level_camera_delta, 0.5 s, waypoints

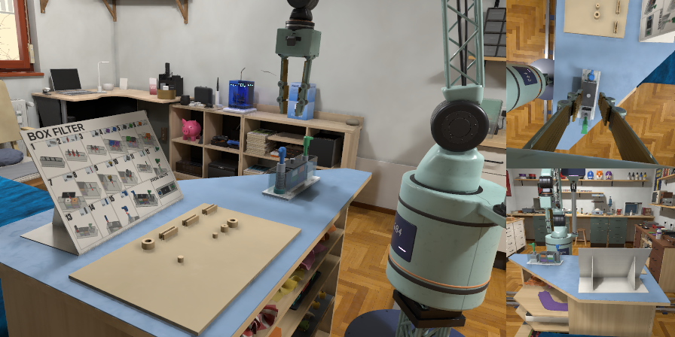R 136 170 1279, -2 100 -2, -86 0 51, 42. Base. Camera 465, 2 29 96, 100 -6 0

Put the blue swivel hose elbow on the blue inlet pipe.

R504484512502499498500 B500500500
